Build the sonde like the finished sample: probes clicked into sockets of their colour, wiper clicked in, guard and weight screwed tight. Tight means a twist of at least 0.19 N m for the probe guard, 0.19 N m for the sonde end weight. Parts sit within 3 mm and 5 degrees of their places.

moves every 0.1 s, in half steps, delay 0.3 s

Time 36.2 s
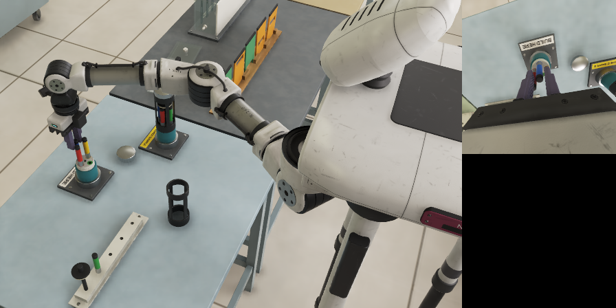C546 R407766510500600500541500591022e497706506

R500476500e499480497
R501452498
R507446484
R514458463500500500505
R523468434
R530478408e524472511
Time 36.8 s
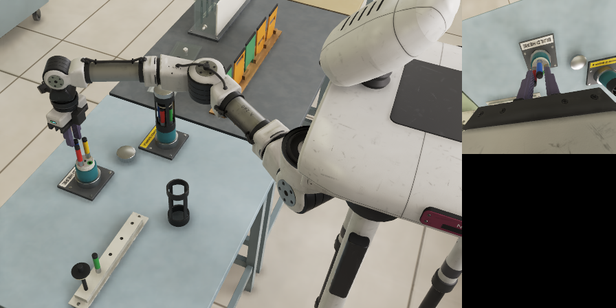C546 R407761510500600500541500591022e497702505

R535488395
R536494394500500500503
R536500394
R534504393e497492497
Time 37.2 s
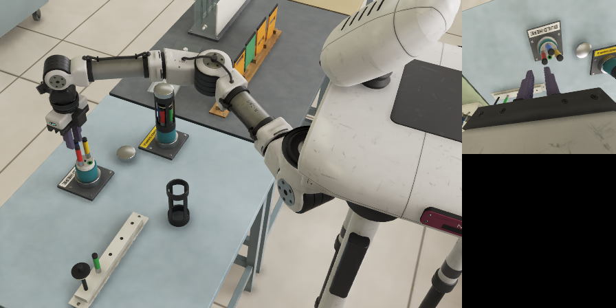C546 R412754494500600500541500591027e502696508

R534508393e491490491
R534510393e484490486
R536516394e480496485
R536520394e477502483
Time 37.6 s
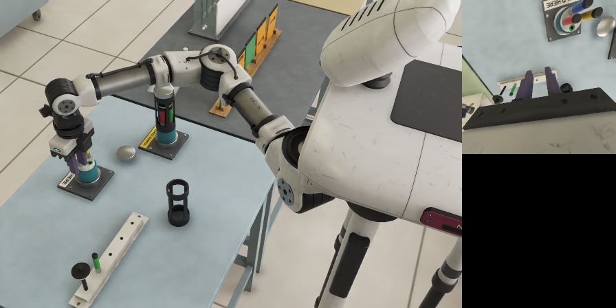C546 R420754472500600501541500591025e502694507

R535526397e470506478
R533534401498500499504e467506475
R531550406
R528560418
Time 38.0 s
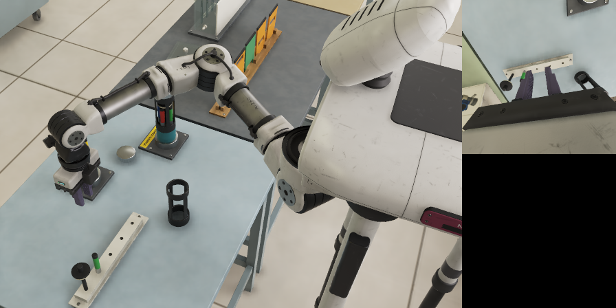C546 R427758449500600501541500591025e497693504

R519562447500500500497
R509554475
R502536495
R500516500
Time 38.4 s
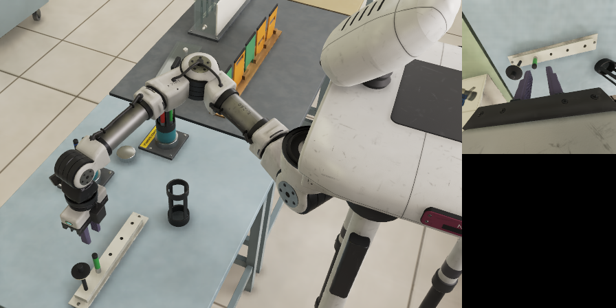C546 R433769431500600500541500591029e490698499

hold
hold
hold
hold
